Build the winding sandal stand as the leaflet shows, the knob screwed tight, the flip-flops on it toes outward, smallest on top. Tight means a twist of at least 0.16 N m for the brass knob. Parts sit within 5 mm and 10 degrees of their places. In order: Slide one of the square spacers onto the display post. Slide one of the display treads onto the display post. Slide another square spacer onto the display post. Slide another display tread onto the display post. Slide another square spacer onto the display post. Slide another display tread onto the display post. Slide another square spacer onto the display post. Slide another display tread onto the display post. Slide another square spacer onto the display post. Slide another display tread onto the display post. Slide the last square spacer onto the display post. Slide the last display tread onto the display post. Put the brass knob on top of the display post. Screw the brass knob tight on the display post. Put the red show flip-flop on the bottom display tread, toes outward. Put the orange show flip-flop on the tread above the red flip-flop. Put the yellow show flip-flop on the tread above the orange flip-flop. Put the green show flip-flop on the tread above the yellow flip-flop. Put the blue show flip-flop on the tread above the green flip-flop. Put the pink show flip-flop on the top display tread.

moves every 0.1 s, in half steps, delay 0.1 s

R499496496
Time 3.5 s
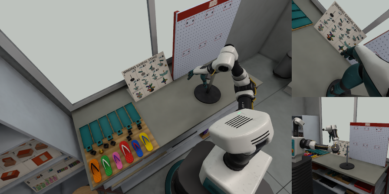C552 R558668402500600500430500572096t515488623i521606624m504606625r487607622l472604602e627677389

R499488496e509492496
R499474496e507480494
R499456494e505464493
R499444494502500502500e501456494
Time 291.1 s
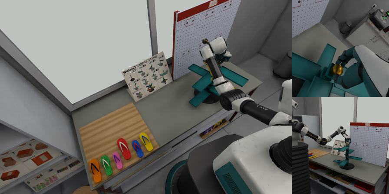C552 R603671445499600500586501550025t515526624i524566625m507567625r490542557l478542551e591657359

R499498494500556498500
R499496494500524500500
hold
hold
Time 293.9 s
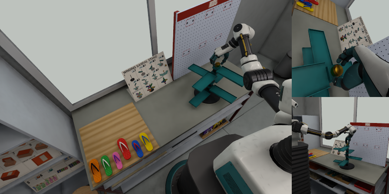C552 R603671444500600500400500501038t515520624i524573626m506573625r490540566l479539559e617637370

Rt500502500i500497500m500498500
Rt500505500i500494500m500496500
Rm500496500
Rt500504500i500494500m500496500
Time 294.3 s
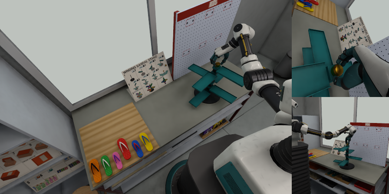C552 R603671444500600500400500501031t515524624i524568626m506570625r490540566l479539559e617637370

Rt500504500i500497500m500496500
Rt500499500i499499500m500496500
Rt500501500i499497499m501500500
R499496496500518498500t501508498i499494498m500498499r500500499l500500499
R499496496500542498500t501514497i499492498m500495498r500500497l501500497
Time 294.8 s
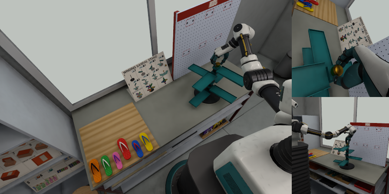C552 R603671444500600500400500502029t515523625i524567626m506568625r490540566l479539559e617637370

R501496496500560500500
R501496496502576500500t502513497i499492498r500500497l501501497
R501496496502590500500t503512497r500500497l501501497
R499496496500600500500t503513497i498491498m500494498
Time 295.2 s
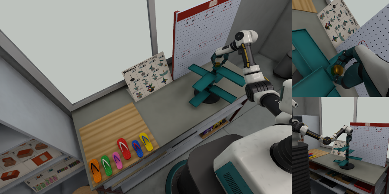C552 R603671444501600500417501556026t514526624i525567626m506567625r490540562l479540555e624656361

R498496498500608500500t503514496i498489497m500493497r500500497l500500498
R497496497500610500500t503516496m500492497l500500498
R497498497500612500500r500501497l500500498
R499498496500614498500l500501498
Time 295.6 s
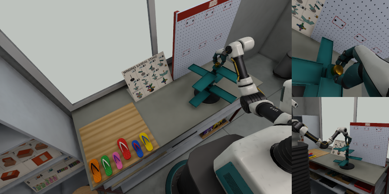C552 R603672444499600500483500599025t514526624i524567626m506567625r490540559l479540553e614667354

R497496497500612498500t504516496
R497496497498612498500r499501499l500501499
R497496497498612498500
R497498497498612498500
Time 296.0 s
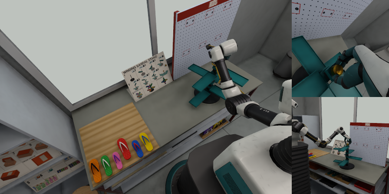C552 R603672444498600500561501579025t515526624i525566626m506566624r490541557l479541551e596664356

R497496497498612498500m499494498r500501499l500501500
R497496497497602497500
R498496498497586497500
R497496497500554498500
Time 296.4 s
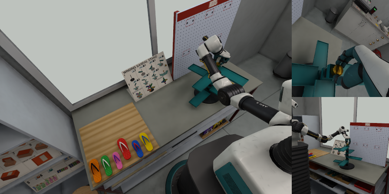C552 R603672445500600500597500525025t514526624i524566625m505566624r490542556l478542551e589652362

R497496497500522500500
hold
Rt504512497i498491498m501497499r500501499
Ri498492498
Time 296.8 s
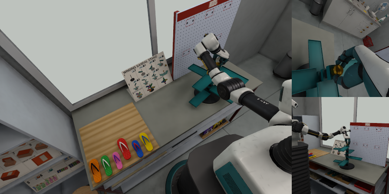C552 R603672445500600500600500508025t514526624i524566626m506566624r490542556l478542551e587645365

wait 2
R496496499
Ri499491498m500496499
Rt504514496i499490497m500495498
Rt504516496i499489497m500494498
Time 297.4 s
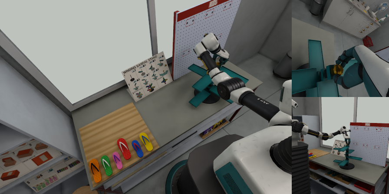C552 R603672445500600500600500508026t515526624i524567626m506567625r490543556l478542551e587644365

Ri498488497m500493498
Rt502510498i499493499m500496499
R496496499500496500500t500502500i499499500m500499500
R496496499500486500500t500498500i500502500m500502500
R498496498500466500500t500496500i500504500m500504500
R498498498500444502500t501495500i500504500m500505500
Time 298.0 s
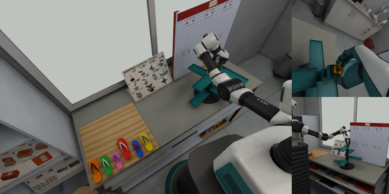C552 R603671445500600500599500515029t514525624i525569626m506569625r490543556l478542551e587645365

R497498497500420502500t500497500
R499496496500402500500
R501496496502394500500t500499500i500502499r500498504l501498502
R501496496502390500500i499501499r500499504l500499503
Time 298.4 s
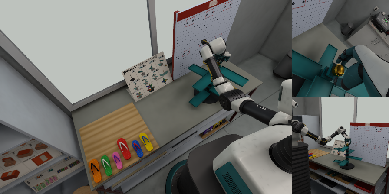C552 R602672445500600499572501570036t514521624i525573626m506573625r490543556l478542551e592659358

R501496496500390500500r500498507l501498506
R499496496500388500500
R498498498500388500500r500500504l500500503
R497498497500386502500r500500502l500500502
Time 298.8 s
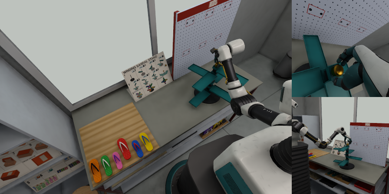C552 R603672444501600499498501600037t514521624i524573625m506573625r490540563l479539557e607667354

R499496496498388502500r500500502l500500502
R501496496498388502500
R500494498498392502500r500500501
R500494498498400502500
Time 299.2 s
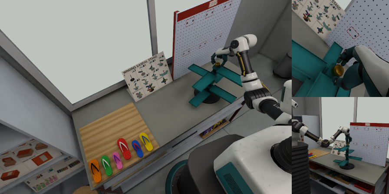C552 R603672444501600500419501559037t514521624i524573625m506573625r490540565l479539559e623656361

R499494496500414502500
R499496496500430502500
R499496496500442500500
R499494494500462500500
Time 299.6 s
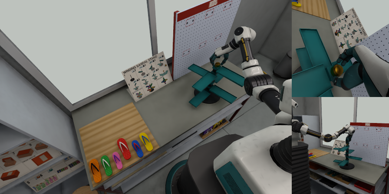C552 R603672444500600500400500508037t514521624i524573625m506573625r490540566l479539559e618640369

hold
hold
R499496496500500500500
hold
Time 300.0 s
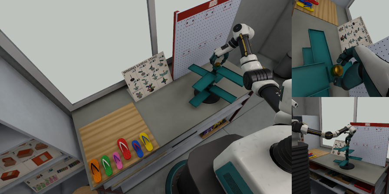C552 R603672444500600500400500501037t514521624i524573625m506573625r490540566l479539559e617637371

Rt501505500i500496500m500495500
hold
R499496494i500496500m500495500
Rt500499500i500496500m500495500
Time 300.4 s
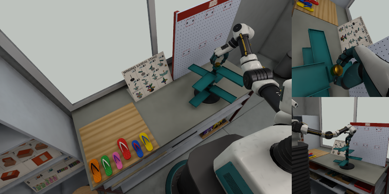C552 R603672444500600500400500501031t515523624i524570625m506568625r490540566l479539559e617637371

Ri500496500m500495500
Ri500496500m500495500
R499496496502508500500i500496500m501500500
R499498496502530500500i500496500
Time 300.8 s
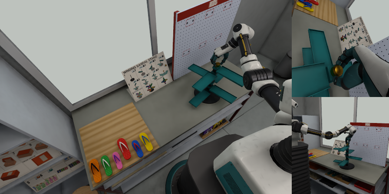C552 R603672444500600500400500501029t514521624i524566625m506564626r490540566l479539559e617637371

R501498496500550500500t501503500i500499500m500498499
R501498496500568500500t501510498i499497499m499494498r500500499l500500499
R499498496500584500500t502516497i499494498m499491497r500500497l500500497
R499498496500596500500t501518495i499492497m500490496l501500497
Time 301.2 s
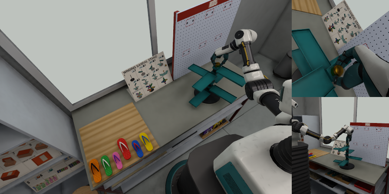C552 R603672444501600500409500541026t515524624i524565625m506565625r490541565l478539559e622650365

R499496496500606500500t501516496i499492497m500489496r500500497
R497496497500610500500i498491497r500500497l501501498
R497496497500612500500i498491498m499488496l500500498
R497496497500612500500t502516496r500500497l500500498
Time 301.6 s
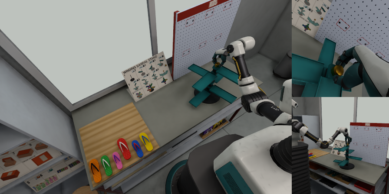C552 R603672444500600500463500593025t514525624i524564625m507565625r490540561l479540555e620664356

R497496497500612498500l500500498
R497496495498612498500r500501497l500501498
R497496495498610498500
R497496495498612498500
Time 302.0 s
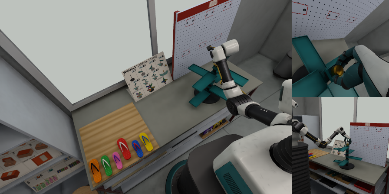C552 R603672445499600500544500590025t515525624i524564625m506565626r490541558l479540553e602666354

R497496495498612498500r499501498l500501498
R495496497498608498500
R495496497498594498500
R495496495500572498500
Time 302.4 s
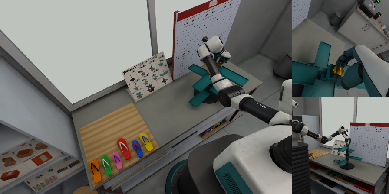C552 R603672445499600500595500532025t514525624i524564625m506565626r490542556l478542551e590654361

R497496495500538500500
hold
hold
R495496495498496500500t501514497i499493498m500490496r500501500
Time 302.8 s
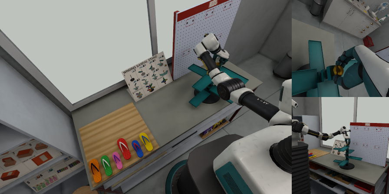C552 R603672445500600501600500508025t515524624i524564625m506565626r490542556l478542551e587645365

R495496497498490500500t500506499i500497499m500496499
R495496495498472500500t500499500i500501500m500501500r500499500
R495496495498452500500t500497500i500503500m500503500r500499500
R495496497500424500500t499495500i499504500m500504500
